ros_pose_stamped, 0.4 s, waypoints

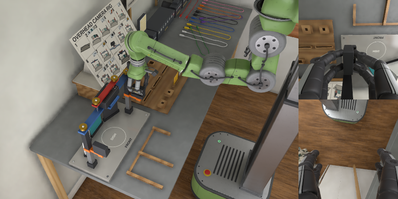R 84 -368 69, 0 0 -100, 98 17 0, 126, tips 18 -74 147, 18 74 147, -18 74 147, -18 -74 147. L 518 275 198, -1 0 -100, 4 100 0, 15, tips 18 15 146, 18 -16 146, -18 -15 146, -18 16 146. Base. Camera 83 1096 1133, 29 -61 -73, -90 -43 0
right_pose: {position: {x: 0.0842, y: -0.3685, z: 0.0695}, orientation: {x: -0.643, y: -0.766, z: 0.001, w: 0.002}}
right_gripper: {position: 0.1261}
right_thumb: {thumb_x: 0.0184, thumb_y: -0.0739, thumb_z: 0.1467}
right_index: {index_x: 0.0184, index_y: 0.0737, index_z: 0.1467}
right_middle: {middle_x: -0.0184, middle_y: 0.0737, middle_z: 0.1467}
right_ring: {ring_x: -0.0184, ring_y: -0.0737, ring_z: 0.1467}
left_pose: {position: {x: 0.5179, y: 0.2746, z: 0.1982}, orientation: {x: -0.019, y: -1.000, z: -0.001, w: 0.003}}
left_gripper: {position: 0.0155}
left_thumb: {thumb_x: 0.0184, thumb_y: 0.0152, thumb_z: 0.1463}
left_index: {index_x: 0.0184, index_y: -0.0163, index_z: 0.1465}
left_middle: {middle_x: -0.0184, middle_y: -0.0153, middle_z: 0.1465}
left_ring: {ring_x: -0.0184, ring_y: 0.0163, ring_z: 0.1459}
base: {forward: 0.0000, left: 0.0000, turn_left: 0.000}

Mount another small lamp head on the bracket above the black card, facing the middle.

right_pose: {position: {x: 0.0845, y: -0.3685, z: 0.0694}, orientation: {x: -0.643, y: -0.766, z: 0.002, w: 0.001}}
right_middle: {middle_x: -0.0184, middle_y: 0.0736, middle_z: 0.1467}
right_ring: {ring_x: -0.0184, ring_y: -0.0736, ring_z: 0.1467}
left_pose: {position: {x: 0.5179, y: 0.2741, z: 0.1861}, orientation: {x: -0.021, y: -1.000, z: -0.001, w: 0.002}}
left_gripper: {position: 0.0006}
left_thumb: {thumb_x: 0.0184, thumb_y: -0.0069, thumb_z: 0.1351}
left_index: {index_x: 0.0184, index_y: 0.0161, index_z: 0.1292}
left_middle: {middle_x: -0.0184, middle_y: 0.0160, middle_z: 0.1293}
left_ring: {ring_x: -0.0184, ring_y: -0.0139, ring_z: 0.1297}
base: {forward: -0.0001, left: 0.0001, turn_left: 0.000}
